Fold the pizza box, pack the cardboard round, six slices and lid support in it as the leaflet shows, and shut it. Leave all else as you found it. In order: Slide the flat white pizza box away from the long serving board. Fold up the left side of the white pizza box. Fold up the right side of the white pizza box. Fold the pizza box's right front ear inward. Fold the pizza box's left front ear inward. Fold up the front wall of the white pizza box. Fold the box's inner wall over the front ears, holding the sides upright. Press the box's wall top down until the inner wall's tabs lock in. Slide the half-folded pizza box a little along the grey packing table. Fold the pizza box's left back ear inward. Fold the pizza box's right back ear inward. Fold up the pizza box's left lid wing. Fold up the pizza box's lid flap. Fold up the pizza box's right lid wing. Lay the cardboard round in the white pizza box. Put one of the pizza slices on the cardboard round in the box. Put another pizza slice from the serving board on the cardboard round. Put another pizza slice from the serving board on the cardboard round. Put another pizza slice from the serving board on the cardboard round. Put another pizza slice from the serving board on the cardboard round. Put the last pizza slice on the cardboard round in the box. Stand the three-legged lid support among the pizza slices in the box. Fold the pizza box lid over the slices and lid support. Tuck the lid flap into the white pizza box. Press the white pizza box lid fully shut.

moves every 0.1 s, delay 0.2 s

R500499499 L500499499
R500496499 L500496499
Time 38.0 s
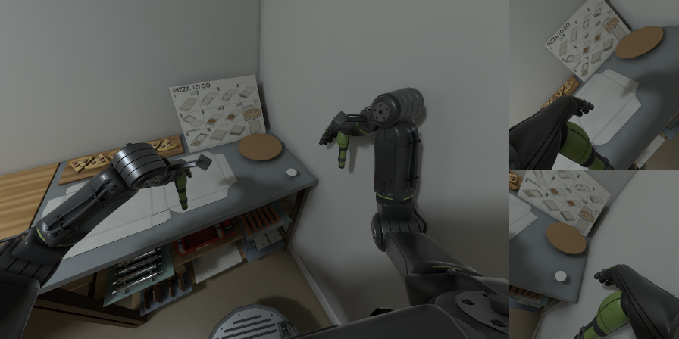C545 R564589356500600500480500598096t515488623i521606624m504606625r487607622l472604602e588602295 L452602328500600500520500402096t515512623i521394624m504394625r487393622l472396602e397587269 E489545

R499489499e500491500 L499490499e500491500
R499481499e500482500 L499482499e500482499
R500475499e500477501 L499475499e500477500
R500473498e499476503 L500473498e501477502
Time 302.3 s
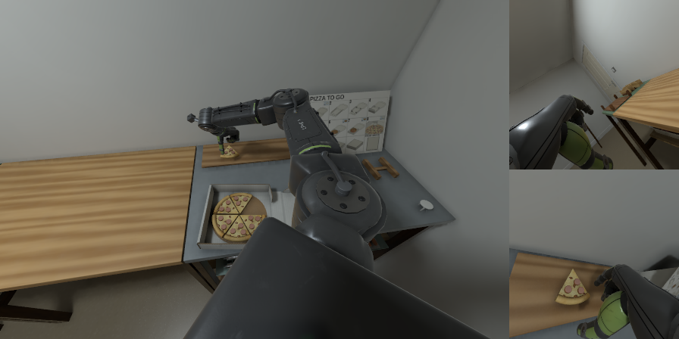C547 R470630409501600500547500588049t515503625i515591626m507543574r490540566l478539559e522559354 L374609226432571520567571479057t515502625i515404626m506456574r490460566l479461560e409574137 E443547

hold
hold
hold
hold
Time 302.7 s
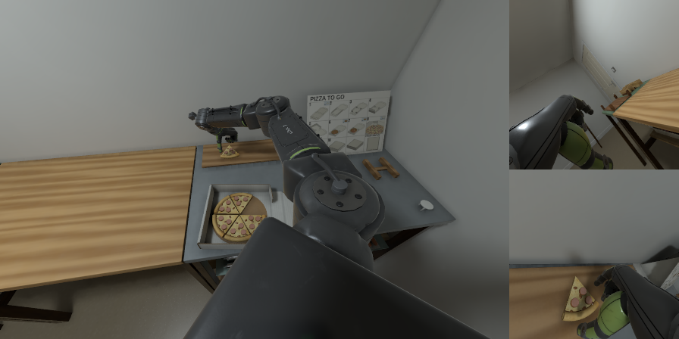C547 R469635413500600500555500583049t515503625i515591626m507543574r490540566l478539559e517561353 L374609225432571520567571479057t515502625i515404626m506456574r490460566l479461560e410574137 E443547

hold
R500499500
hold
hold
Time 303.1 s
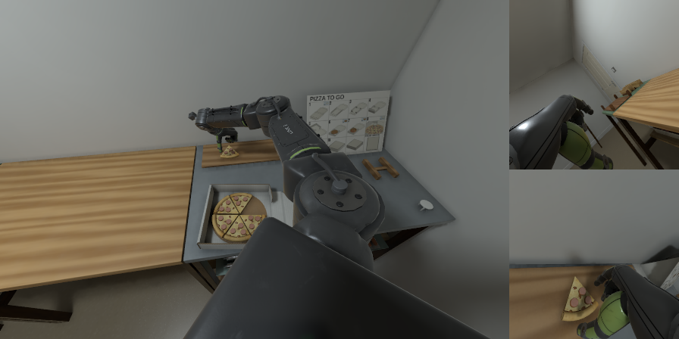C547 R469635414500600500555500584049t515503625i515591626m507543574r490540566l478539559e517561353 L374609226432571520567571479057t515502625i515404626m506456574r490460566l479461560e410574137 E443547

hold
R502512500t500495500i500505500
R502525501
R501526501500499500500
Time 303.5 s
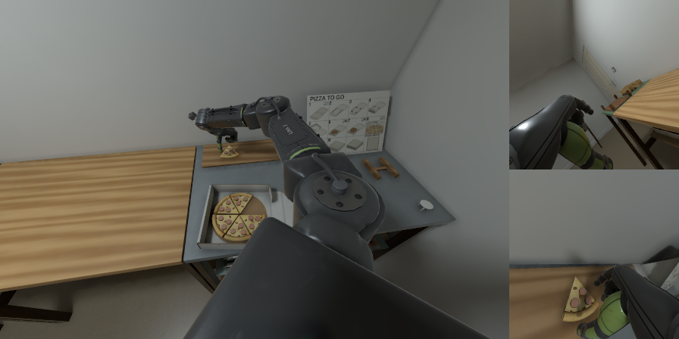C547 R469637414500600500555500584050t515502625i515592626m507543574r490540566l478539559e516563353 L374609226432570521567571479057t515502625i515404626m506456574r490460566l479461560e409574137 E443547

R501519501
R501514500500500500500
R501510499e492504497
R501505498
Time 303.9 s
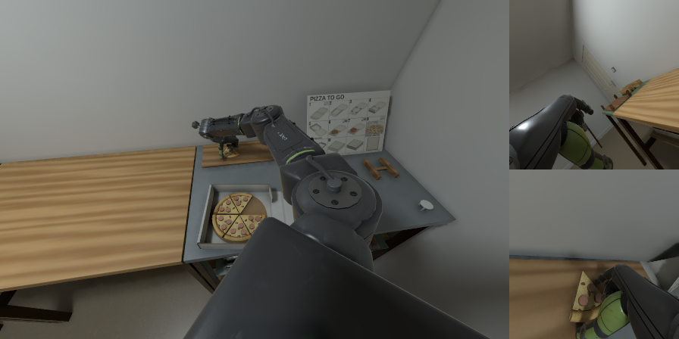C547 R469647415500600500554500584056t515498625i515596626m507543574r490540566l478539559e513568351 L374609226432571520567571479057t515502625i515404626m506456574r490460566l479461560e410574137 E443547

hold
hold
Ri500499500
Rt500509501i500490501m500500498r500501498l501500499
Rt501518501i501482501m500500497r500500497l501500497
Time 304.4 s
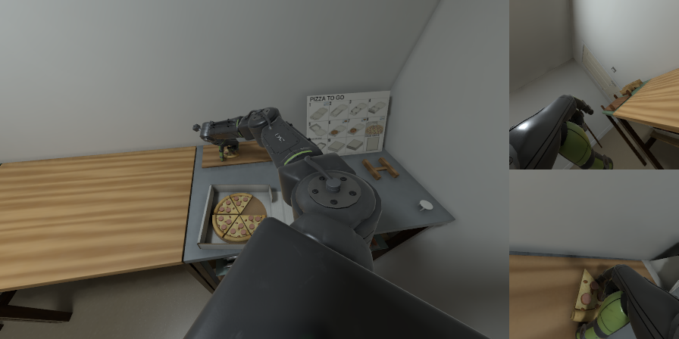C547 R469649414500600500554500584056t515498625i515596626m507543574r490540566l478539559e512568351 L374610226432571520567571479057t515502625i515404626m506456574r490460566l479461560e410574137 E443547

Rt501521501i501479501m500500497
Rt501512500i501487500m500500497r500500497
Rt500501500i500497500m500500497r500500497l501500498
Rt500495499i500504499m500500497l501501498
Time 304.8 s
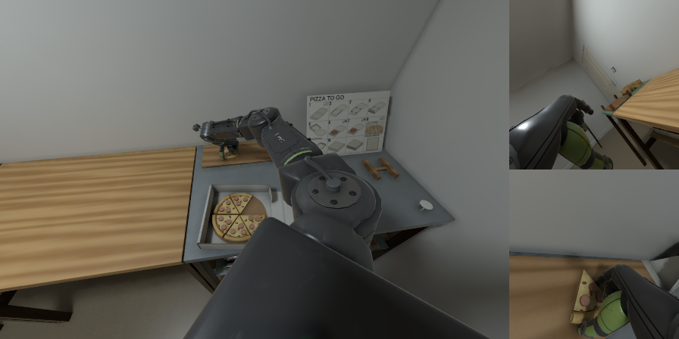C547 R469649415500600500554500584046t515505626i515589626m507543570r490540562l479539556e512568351 L374610226432571520567571479057t515502625i515404626m506456574r490460566l479461560e410574137 E443547

Rr500501498l500501498
Rt500496499i500504499m500501500r500501500l500501500
Rt500502500i500498500m500500501r500501501l500500501
R501499499t500504500i500496500r500501501
Ri500495500m500500506r500500505l500499505
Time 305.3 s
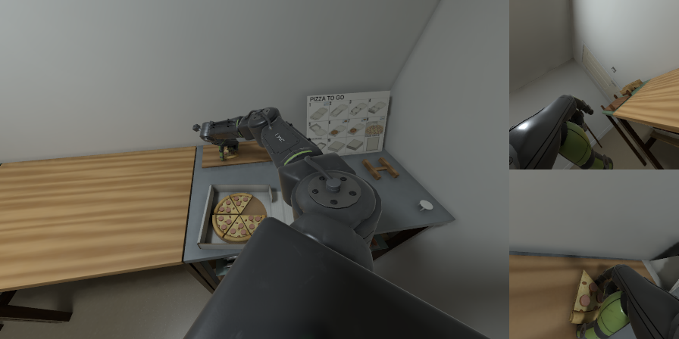C547 R469649414500600500554500584051t515501625i515592625m507544569r490541561l479540555e512568351 L374610226432571520567571479057t515502625i515404626m506456574r490460566l479461560e410574137 E443547

Ri500495500
R501500499t501500500i500498500
Rt500504500i500496500m500500499r500500499l500500499
Rm500500497r500500497l501500497
Rt500505500i500495500
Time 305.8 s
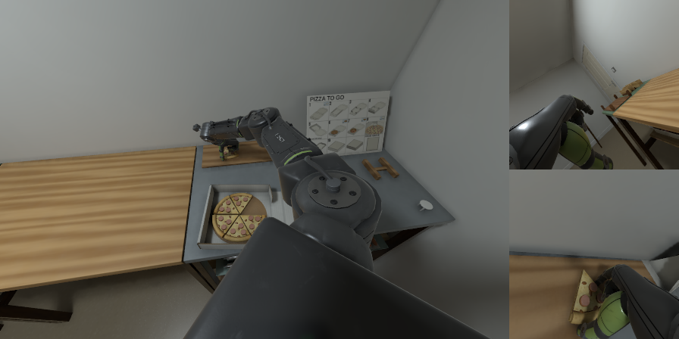C547 R469649415500600500554500584049t515503625i515590625m507544574r490540566l478539559e512568351 L374610226432571521567571479057t515502625i515404626m506456574r490460566l479461560e410574137 E443547

R501501499t500505500i500494500m500500497r500500497l501500498
R501502499t500505500m500500497l500501498
Rt500506500m500500497r500501498
R501500499
R501497499
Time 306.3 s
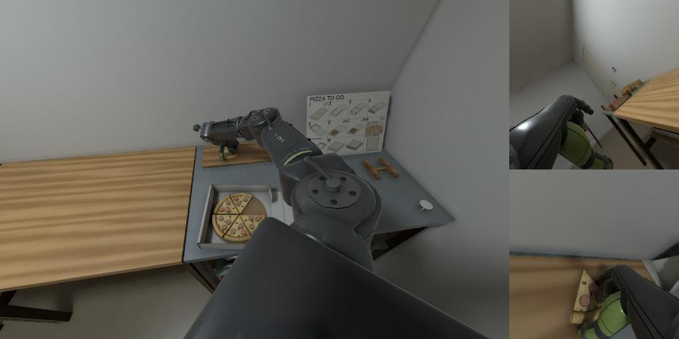C547 R469649415500600500554500584048t515503624i515589625m507544569r490540562l479540556e512569351 L374610226432570521567571479057t515502625i515404626m506456574r490460566l479461560e409574137 E443547

R501491500t500506500i501493500r500500499l500500499
R502484500
R502475499
R502464497500499500500
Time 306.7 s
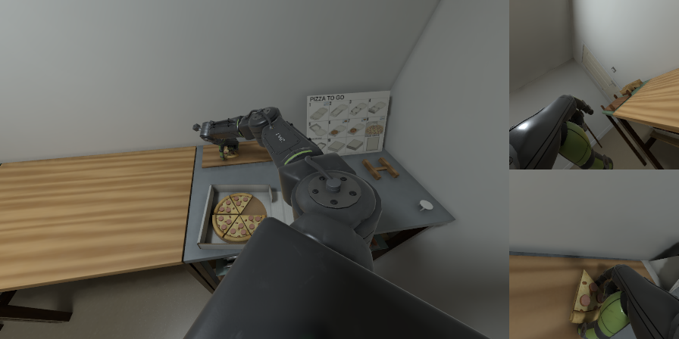C547 R469647415500600500554500584047t515504624i515588625m507544568r490541560l479540555e514567352 L374610226432571520567571479057t515502625i515404626m506456574r490460566l479461560e410574137 E443547

R505462492500494500500
R510473482500487500500
R513485476500483500500
R514493474500482500500e538490500
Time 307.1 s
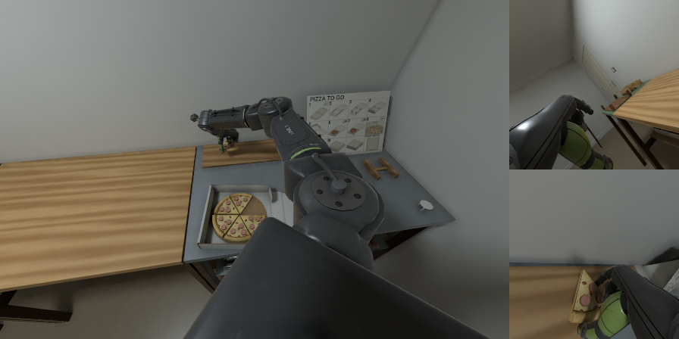C547 R472632411500600500546500589046t515505624i515588625m507544568r490541560l478540554e526559354 L374610226432571521567571479057t515502625i515404626m506456574r490460566l479461560e410574137 E443547

R514498474499482500500e534493498
R513499475499482500500e534494496
R512500475500482500500
R512499475500482500500
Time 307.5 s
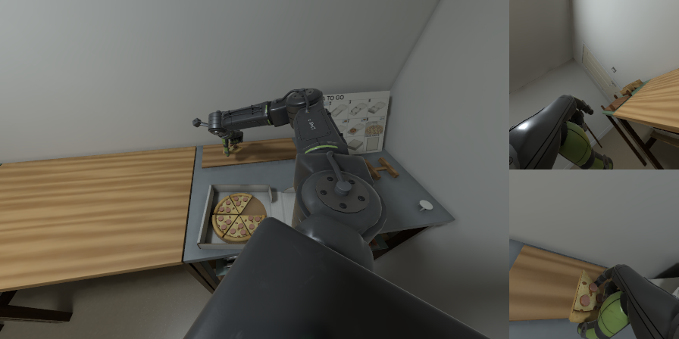C547 R477631401500600500523500597046t515505624i515587625m507544568r490541560l478540554e542556353 L374610226432570520567571479057t515502625i515404626m506456574r490460566l479461560e409574137 E443547

R513498474499482500500
R513498474499482500500
R513499475500482500500
R513499475500482500500
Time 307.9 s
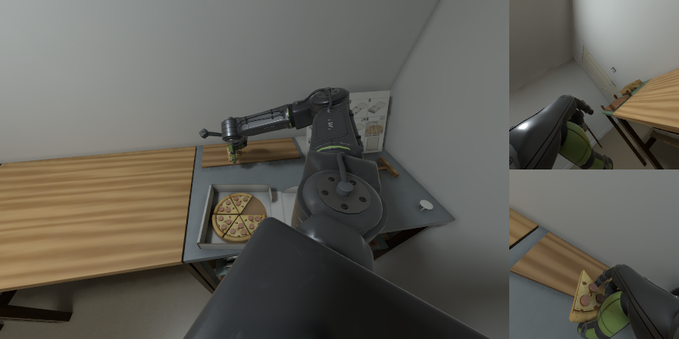C547 R482631391500600500495500600045t515505624i515587625m507544568r490541560l478540554e556555350 L374610226432570521567571479057t515502625i515404626m506456574r490460566l479461560e409574137 E443547

R513498475500482500500
R514497475500482501500t501507500i500494500m500500499
R514498475499482501500
R514499475499482500500
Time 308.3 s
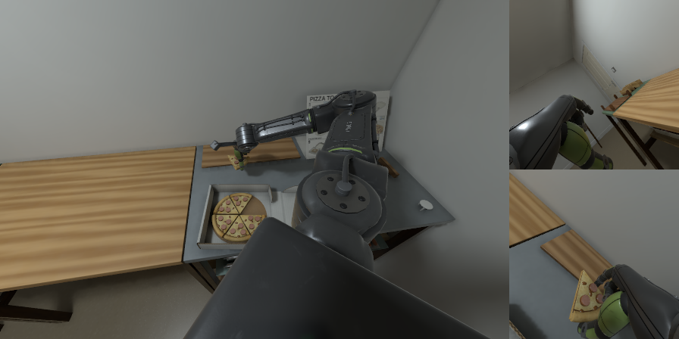C547 R489631379500600500464500593045t515505624i515587625m507544568r490541560l478540554e569554344 L374610226432571520567571479057t515502625i515404626m506456574r490460566l479461560e409574137 E443547

R513499475500482500500
R512498474500482500500
R513498474500482500500
R512498475500482500500
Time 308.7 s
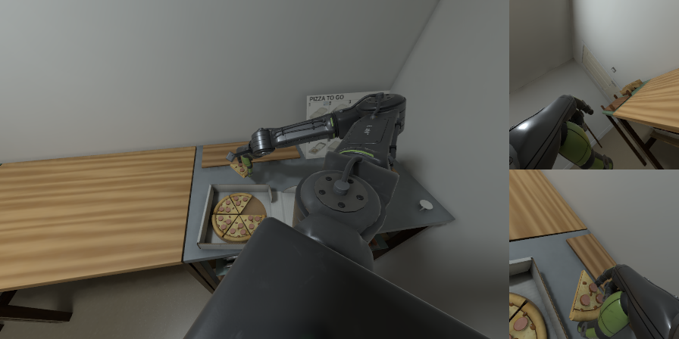C547 R494631369500600500443500582044t516506624i515586625m507544567r490541560l478540554e579553337 L374610226432570520567571479057t515502625i515404626m506456574r490460566l479461560e409574137 E443547

R512499475499482500500
R512498475499482500500
R513498475500482500500e515490483
R513499475500481500500e513489484
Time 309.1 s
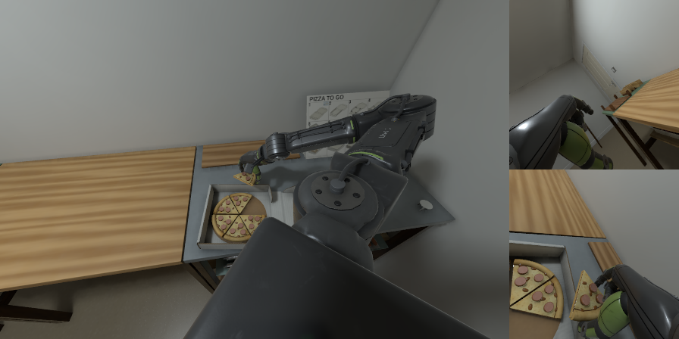C547 R500630357500600500420500560043t516506624i515586625m507544567r490541560l478540554e587549329 L374610226432570520567571479057t515502625i515404626m506456574r490460566l479461560e409574137 E443547

R513500475499481500500t499506500
R514501475499482500500
R512506477500483500500
R510516481500486500500
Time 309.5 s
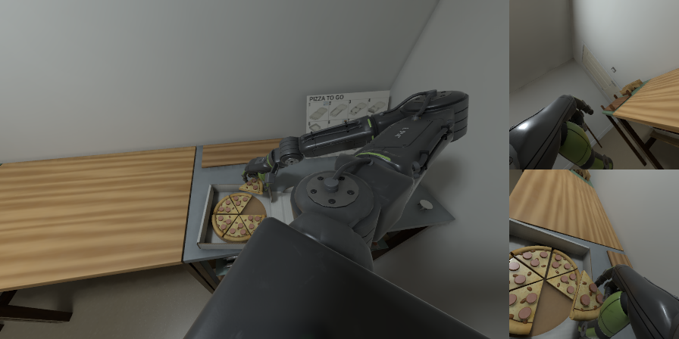C547 R505630348500600500408500539043t515507624i515586625m507544567r490541560l478540554e591542324 L374610226432570521567571479057t515502625i515404626m506456574r490460566l479461560e409574137 E443547

R507526487500490500500
R503532494
R500529499
R500521500
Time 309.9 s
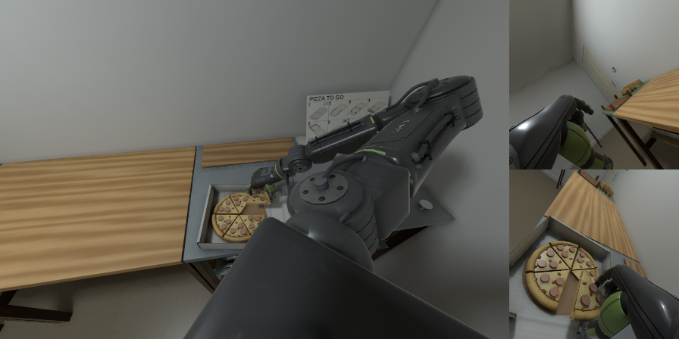C547 R509639341500600500402500521043t515507624i515586625m507544567r490541560l478540554e589543327 L374610226432570521567571479057t515502625i515404626m506456574r490460566l479461560e409574137 E443547

R500513499
R500508499
R500506499
R500505500500500500500
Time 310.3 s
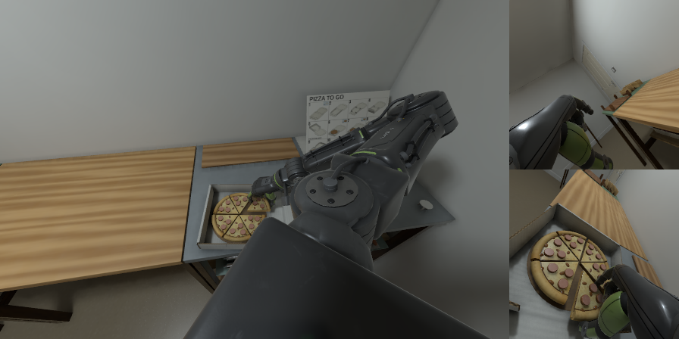C547 R509648341500600500402500521043t514507624i515586625m507544567r490541560l478540554e587549329 L374610226432570520567571479057t515502625i515404626m506456574r490460566l479461560e409574137 E443547

hold
R500500499
hold
hold
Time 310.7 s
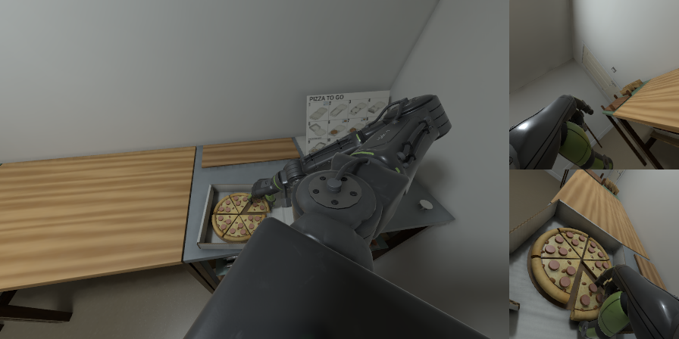C547 R509650341500600500402500521042t514507624i515586625m507544567r490541560l478540554e587550329 L374610226432570520567571479057t515502625i515404626m506456574r490460566l479461560e409574137 E443547

hold
hold
hold
R499500500
hold
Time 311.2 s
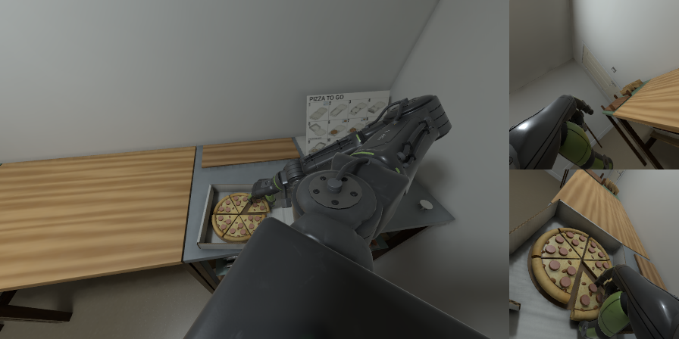C547 R509650341500600500402500521042t514507624i515586625m507544567r490541560l478540554e587550329 L374610226432570520567571479057t515502625i515404626m506456574r490460566l479461560e409574137 E443547

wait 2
R500499499t501502500i500498500
R500498499t500499500i500499500
Rt500498500i500502500
R500498500500500501500t499496500i500504500
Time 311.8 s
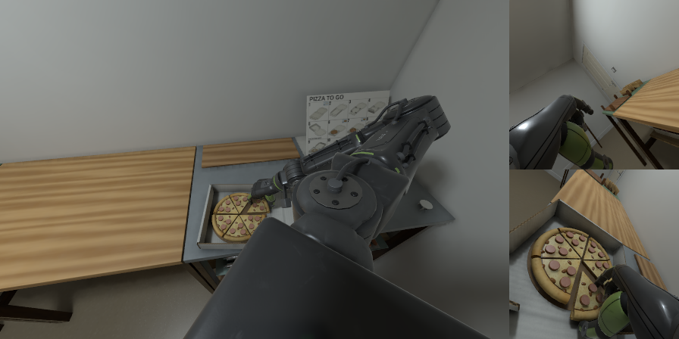C547 R509650341500600500402500521043t515507624i515586625m507544567r490541560l478540554e587550329 L374610226432570521567571479057t515502625i515404626m506456574r490460566l479461560e409574137 E443547

R502496502501500507500t500495500i500507500m500500502r500500502l500500501
R505495506503500513500i500505500m500500504r500499503l500500502
R505494508504500514500t501499500i500502500m500500505r500499504l500500503
R502495508503500512500m500500505l500500502
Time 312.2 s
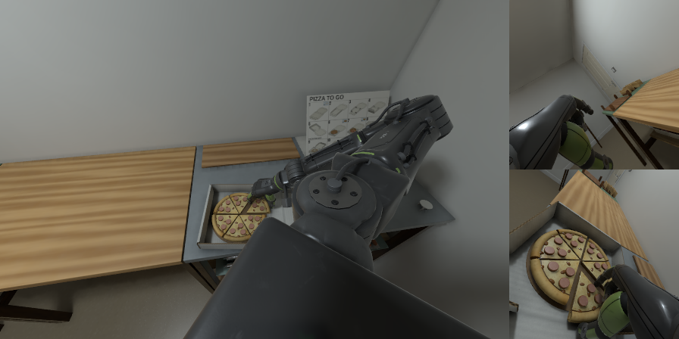C547 R509649342493600501402493521050t514502624i515591625m507544568r490541561l478540555e590550326 L374610226432571520567571479057t515502625i515404626m506456574r490460566l479461560e409574137 E443547

R495497508501500508500r500500502l500500502
R490498507r500500502
R488499502500500500500
R488499497l501499502
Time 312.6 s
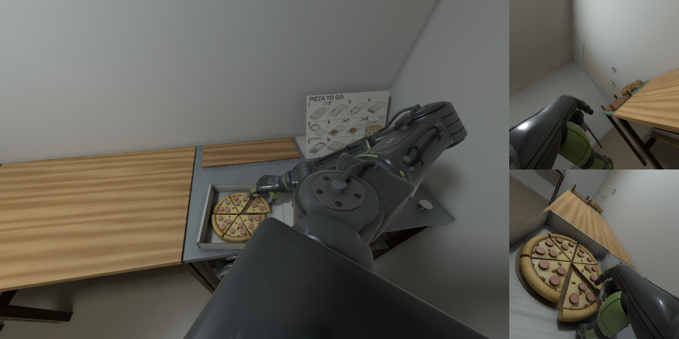C547 R507648346478597504405477520051t516502624i515592625m507543574r490540565l478540558e590552325 L374609226432570521567571479057t515502625i515404626m506456574r490460566l479461560e409574137 E443547

R488499495t499501500
R489498496l500499501
R496495499
R503489501
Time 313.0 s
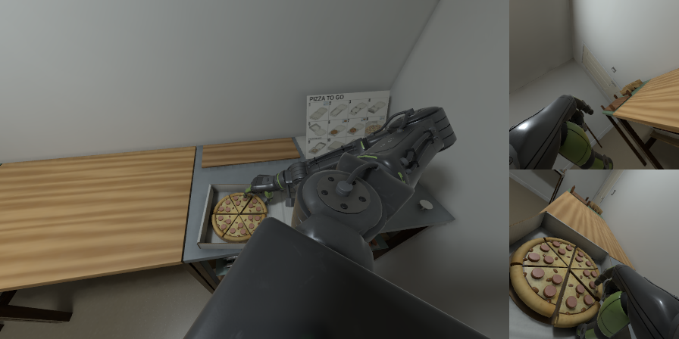C547 R502647345478597504405478520050t515502624i515592625m507543574r490540566l479539560e590556325 L374610226432570520567571479057t515502625i515404626m506456574r490460566l479461560e409574137 E443547

R504476501
R501463500l501500500
R499458500
R499460500
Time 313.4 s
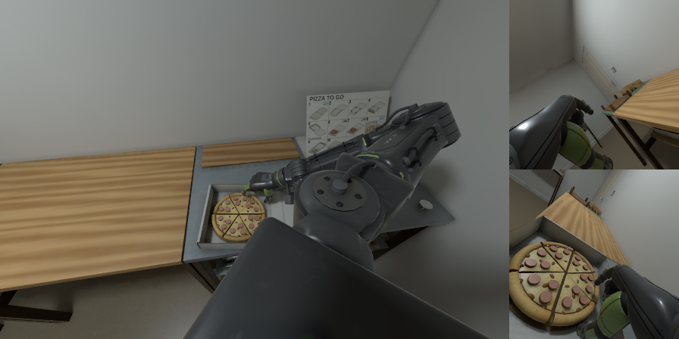C547 R503640345478597504405478520050t515502624i515592625m507543574r490540566l478539560e590545325 L374610226432570520567571479057t515502625i515404626m506456574r490460566l479461560e409574137 E443547

R498475500
hold
hold
hold
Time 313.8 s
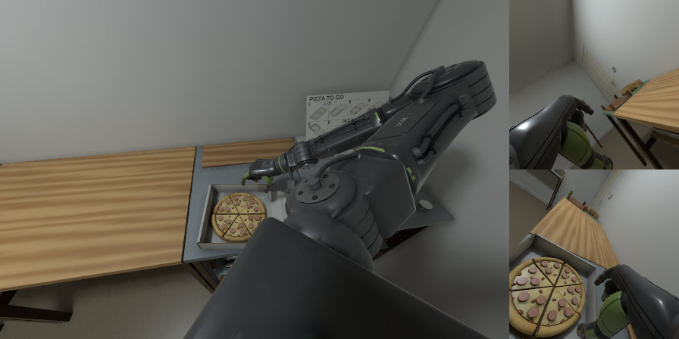C547 R503627346478598504405478520050t515503624i515592625m507543574r490540566l479539560e588534324 L374610226432570521567571479057t515502625i515404626m506456574r490460566l479461560e409574137 E443547

R501499500
hold
R500499501
R499500507502500499500
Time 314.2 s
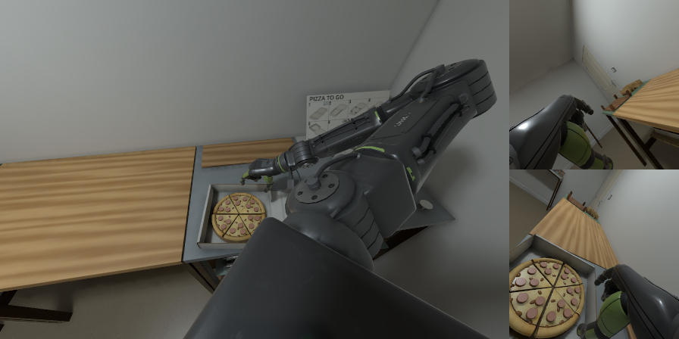C547 R503627346478597504405478520050t515503624i515592625m507543574r490540566l479539560e588533324 L374610226432570520567571479057t515502625i515404626m506456574r490460566l479461560e409574137 E443547

R498502519505501496500
R496503533507503494500
R494503544508504493500
R491501552509504492500e485510519
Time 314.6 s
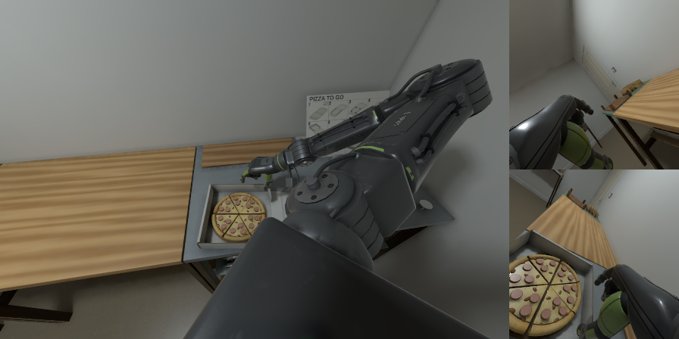C547 R502628352482598509404480520050t515503624i515592625m507543574r490540566l479539560e586535327 L374610226432570521567571479057t515502625i515404626m506456574r490460566l479461560e409574137 E443547

R488498557509505491500e485515519
R485494558508505491500e482517520
R483492555505506492500
R481490548502507494500
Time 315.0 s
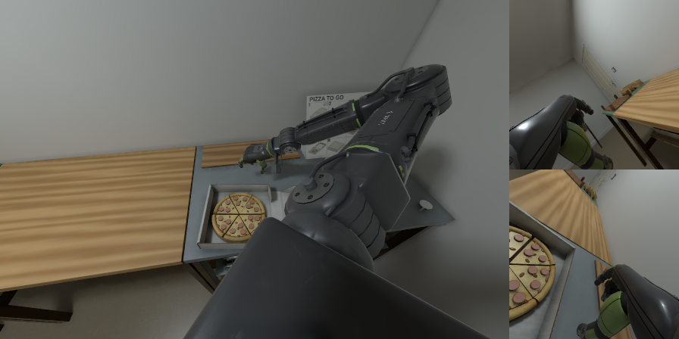C547 R498628376495597522404489525050t515503624i515592625m507543574r490540566l479539560e578540336 L374610226432570520567571479057t515502625i515404626m506456574r490460566l479461560e409574137 E443547

R480491539498506496500
R481491531495505498500
R482492521492503500500
R484494512490502502500
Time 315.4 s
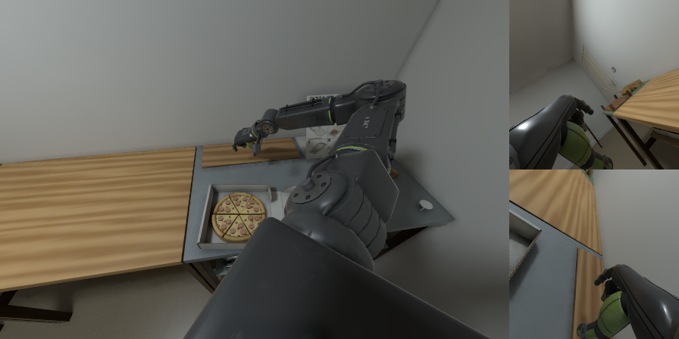C547 R490625396505598521406498534050t515503624i515592625m507543574r490540566l479539560e569551343 L374610226432571520567571479057t515502625i515404626m506456574r490460566l479461560e409574137 E443547

R487496506490501503500e486519506 Le500500501
R490496503491500503500e489518504
R494498500492500503500e491515503
R495496500496500503500e496508501
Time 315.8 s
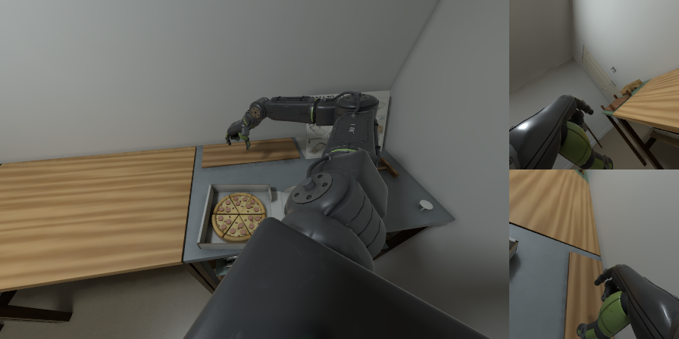C547 R483624400503600506407501536050t515503624i515592625m507543574r490540566l479539560e563559347 L374610226432571520567571479057t515502625i515404626m506456574r490460566l479461560e409574137 E443547

hold
hold
R500498498500500500500
hold
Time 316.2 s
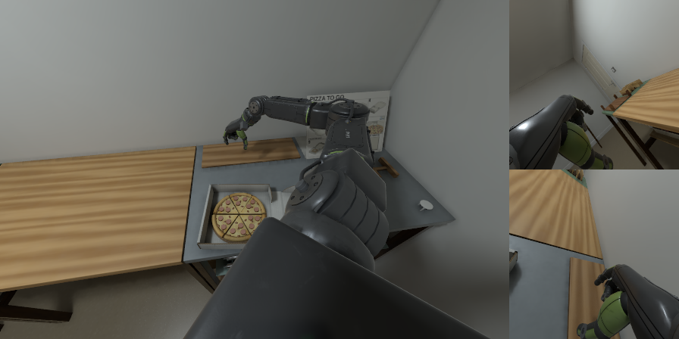C547 R481623400500600500407500536050t515503624i515592625m507543574r490540566l479539560e562561347 L374610226432571520567571479057t515502625i515404626m506456574r490460566l479461560e409574137 E443547

hold
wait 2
R501498498
hold
hold
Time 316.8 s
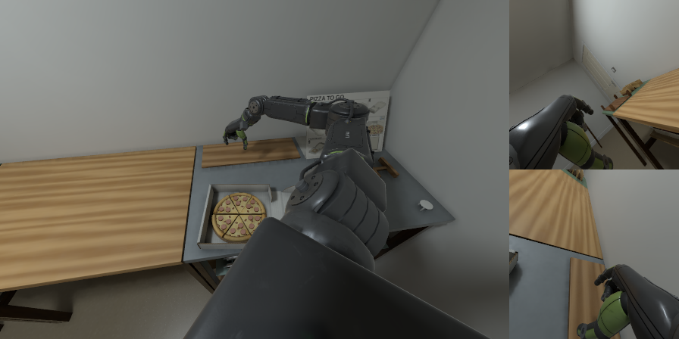C547 R481623400500600500407500536050t515503624i515592625m507543574r490540566l479539560e562561347 L374610226432570520567571479057t515502625i515404626m506456574r490460566l479461560e409574137 E443547

hold
B499500497
B498499490
B495499480
B492498470
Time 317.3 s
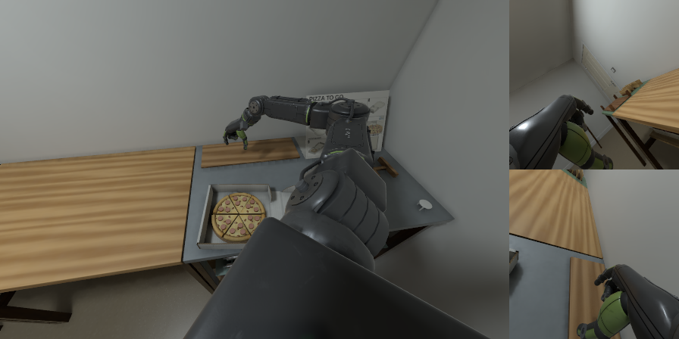C547 R481623400501600500407500536050t515503624i515592625m507543574r490540566l479539560e562561347 L374610226432571521567571479057t515502625i515404626m506456574r490460566l479461560e410574137 E443547

B489498460
B487497452
B485497444
B484496437
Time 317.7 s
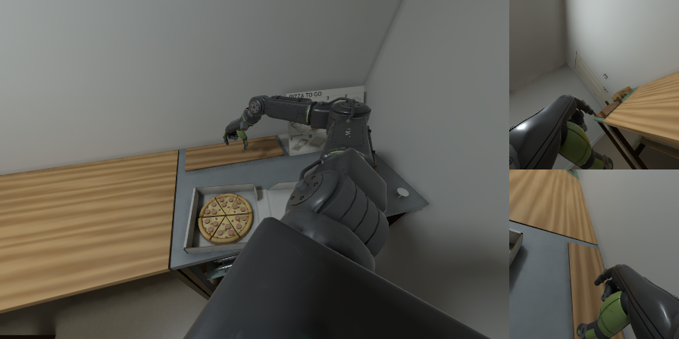C547 R482623400500600500407500536050t515503624i515592625m507543574r490540566l479539560e562561347 L374610225432571521567571479057t515502625i515404626m506456574r490460566l479461560e409574137 E443547

B482496431
L500499499 B481496427
B480497423
B480497422
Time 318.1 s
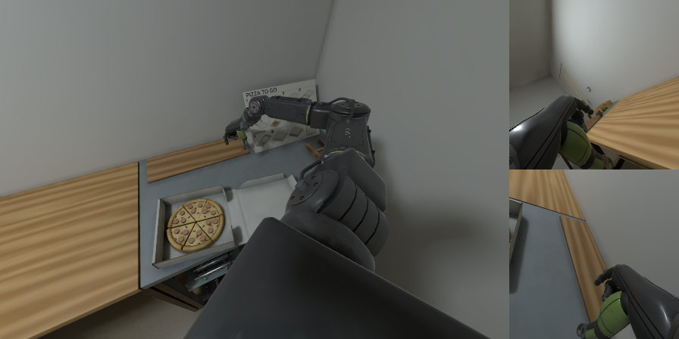C547 R482623400500600500407500536050t515503624i515592625m507543574r490540566l479539560e562561346 L374610226432571520567571479057t515502625i515404626m506456574r490460566l479461560e409574136 E443547

B480496422
B480496423
B480496425
B481496428
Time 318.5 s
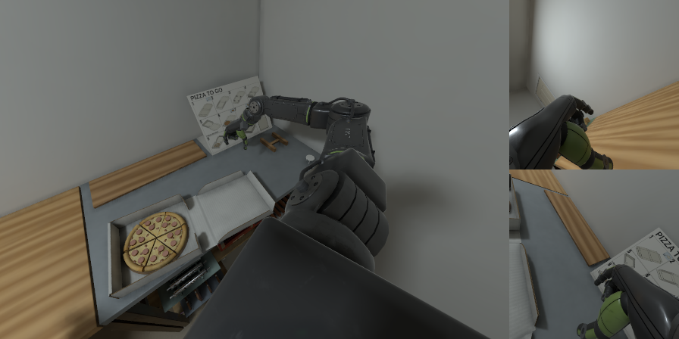C547 R481623400500600500407500536050t515503624i515592625m507543574r490540566l479539560e557561348 L374610226432571520567571479057t515502625i515404626m506456574r490460566l479461560e411574134 E443547

B482496433
B484497439
B486497446
B488497454
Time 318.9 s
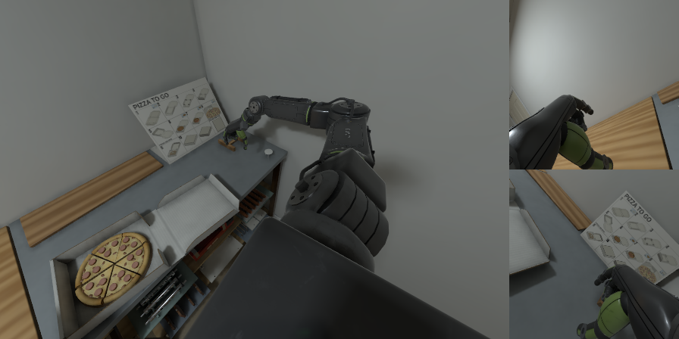C547 R481623400500600500407500536050t515503624i515592625m507543574r490540566l479539560e561561347 L374609226432570520567571479057t515502625i515404626m506456574r490460566l479461560e409574137 E443547

B490498462
B493499472
B496499482
B498499492
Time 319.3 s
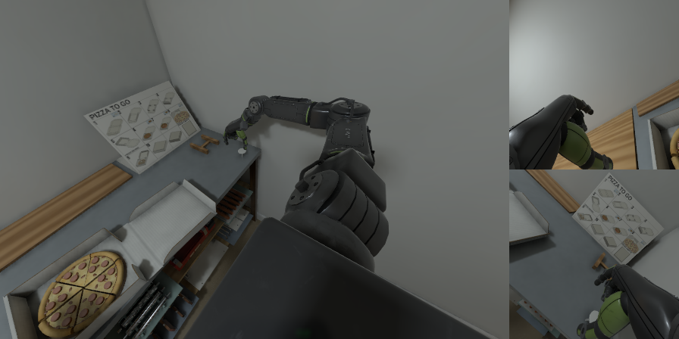C547 R481623400500600500407500536050t515503624i515592625m507543574r490540566l479539560e560561347 L373609226432570520567571479057t515502625i515404626m506456574r490460566l479461560e409574136 E443547

hold
hold
hold
hold
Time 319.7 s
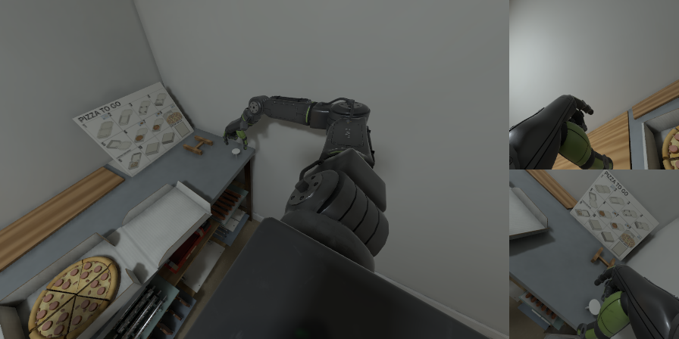C547 R481623400500600500407500536050t515503624i515592625m507543574r490540566l479539560e562561347 L374610226432571520567571479057t515502625i515404626m506456574r490460566l479461560e409574137 E443547

hold
E502497
E506485
E511472
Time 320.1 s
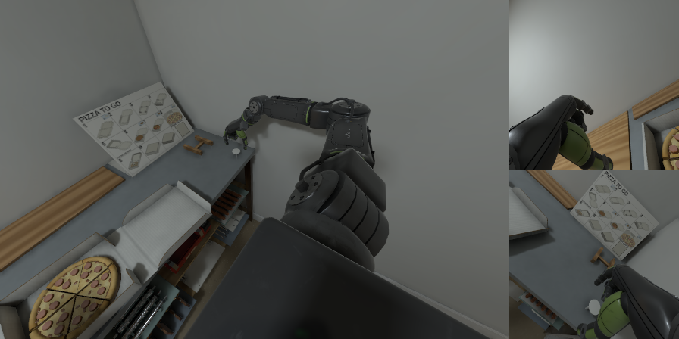C547 R482623400500600500407500536050t515503624i515592625m507543574r490540566l479539560e562561347 L374610226432570521567571479057t515502625i515404626m506456574r490460566l479461560e409574137 E443547

E511471
hold
hold
hold
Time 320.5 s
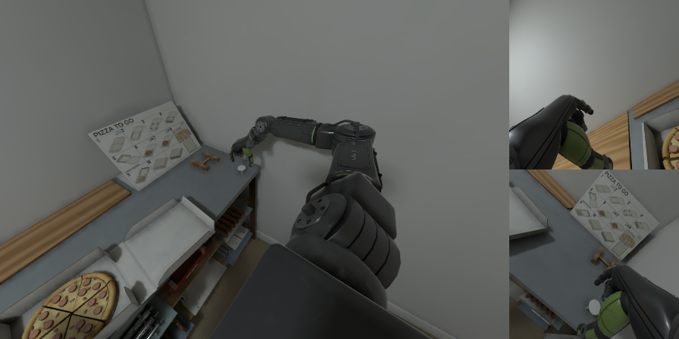C541 R489626400500600500408500540050t515503624i515592625m507543574r490540566l479539560e567564343 L374612230433571523566571476057t515502625i515404626m506456574r490460566l479461560e405577140 E445540

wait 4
Rt500499500m500500501
Rt500496501i502504501m499501512
Rt500491500i505509500m498510532
Rt500488499i506511500m499539547
